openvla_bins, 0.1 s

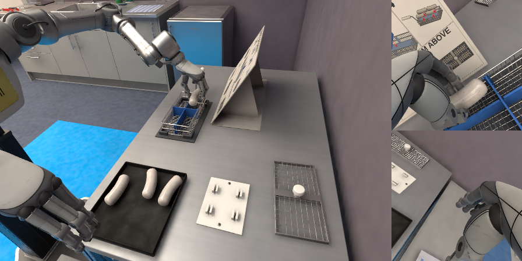R -219 138 368, 7 77 63, 95 13 -26, 104, tips 9 -10 133, 25 112 135, 7 113 135, -11 113 131. L -4 -146 975, 7 77 63, -95 -14 28, 28, tips 15 -29 134, 26 -73 136, 7 -73 135, -11 -47 60. Base. Camera 583, -7 -77 -63

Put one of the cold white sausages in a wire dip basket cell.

128 128 128 128 128 128 255 128 128 128 128 128 128 128 128 128 128 128 128 128 130 129 128 128 128 32 128 128 128 128 128 128 128 128 128 128 128 128 128 128 128
